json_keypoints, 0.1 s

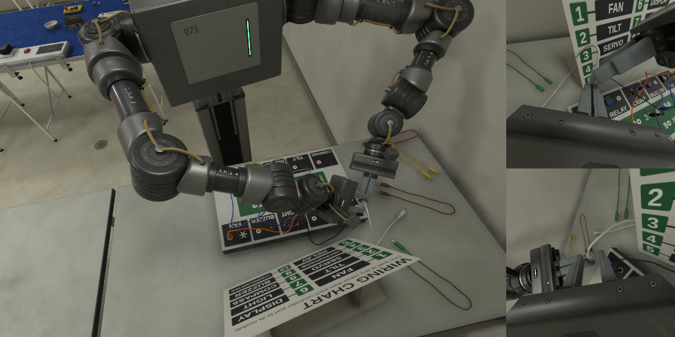R 564 213 192, 11 79 -60, 52 -56 -64, 27. L 547 241 167, 58 -50 -64, -65 -76 0, 2. Base. Camera 774 -129 831, -55 15 -82, 36 93 -6
{"right": {"points": [550.2, 118.0, 263.5, 551.4, 226.2, 206.7, 575.8, 200.0, 176.5]}, "left": {"points": [476.7, 300.3, 244.1, 539.5, 232.2, 167.0, 553.7, 248.9, 167.0]}, "base": [0.0, 0.0, 0.000]}

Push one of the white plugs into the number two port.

{"right": {"points": [552.3, 123.1, 261.3, 553.9, 231.4, 204.6, 578.3, 205.1, 174.4]}, "left": {"points": [476.5, 299.9, 244.4, 539.9, 232.6, 167.3, 552.9, 247.7, 167.3]}, "base": [0.1, 0.0, 0.000]}
